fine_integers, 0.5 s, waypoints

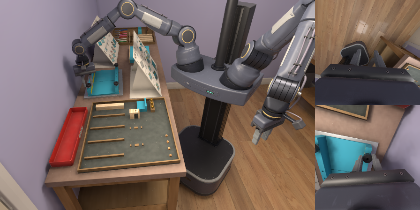R 514 -546 81, 0 0 -100, 90 -43 0, 28. L 378 370 141, 0 0 -100, 91 -42 0, 39. Base. Camera 1025 400 713, -61 -50 -62, -64 77 0
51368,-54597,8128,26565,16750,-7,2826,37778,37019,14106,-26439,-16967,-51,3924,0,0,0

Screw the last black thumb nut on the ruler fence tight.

51321,-54573,8126,30556,7295,-19,2024,37767,37033,14108,-26428,-16998,-51,3925,-4,3,4
